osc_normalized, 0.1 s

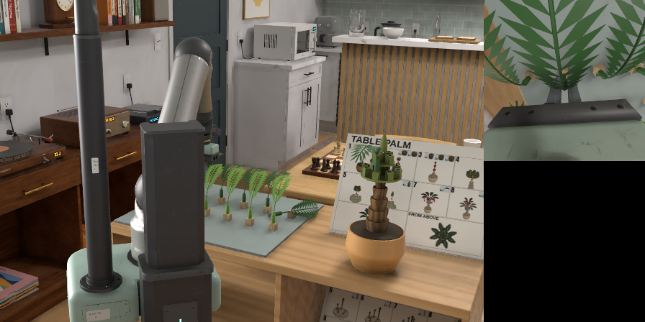R 551 -209 76, -2 1 -100, -70 -72 0, 11. Base. Camera -1272 202 686, 92 -28 -28, -28 -96 2

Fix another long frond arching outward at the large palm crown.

[-0.030, -0.029, 0.124, 0.000, 0.000, 0.000, 1.00, 0.000, 0.000, 0.000]
